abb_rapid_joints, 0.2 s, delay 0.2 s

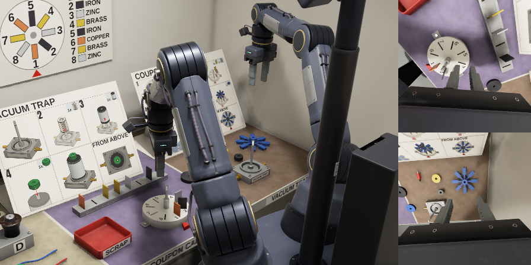R joints 12 38 -17 46 -8 89 -26, 546 -471 241, 0 0 -100, 0 -100 0, 50. L joints -35 42 -13 92 -11 56 90, 465 28 119, -1 0 -100, 85 -52 0, 20. Torso joints 504. Base. Camera -566 938 930, 62 -64 -45, -70 -71 5
T_ROB_R: MoveAbsJ [12.5,37.6,-16.8,46.0,-7.7,88.8,-25.7], vmax, fine, tool0;
T_ROB_R: g_MoveTo 49.6;
T_ROB_L: MoveAbsJ [-35.2,41.7,-13.3,92.0,-10.9,56.1,89.8], vmax, fine, tool0;
T_ROB_L: g_MoveTo 19.8;
Set_torso [504.4];
Set_base [0.0,0.0,0.0];

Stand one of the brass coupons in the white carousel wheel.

T_ROB_L: MoveAbsJ [-28.0,43.8,-9.4,85.3,-14.2,59.3,69.8], vmax, fine, tool0;
